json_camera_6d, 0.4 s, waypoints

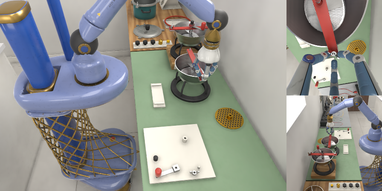R 268 -88 890, 2 71 70, 78 43 -46, 21, tips 0 -19 147, 16 10 147, -15 9 147. Base. Camera 755, -1 -71 -70
{"arm": {"position": [0.268, -0.088, 0.890], "rotation": [0.628, -0.557, 0.543, 0.778, 0.431, -0.458], "gripper": 0.021, "thumb": [0.000, -0.019, 0.147], "index": [0.016, 0.010, 0.147], "middle": [-0.015, 0.009, 0.147]}, "base": [0.000, 0.000, 0.000]}

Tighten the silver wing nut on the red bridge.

{"arm": {"position": [0.263, -0.090, 0.892], "rotation": [0.938, -0.260, 0.229, 0.346, 0.654, -0.673], "gripper": 0.021, "thumb": [0.000, -0.019, 0.147], "index": [0.016, 0.010, 0.147], "middle": [-0.015, 0.009, 0.147]}, "base": [0.000, 0.000, 0.000]}
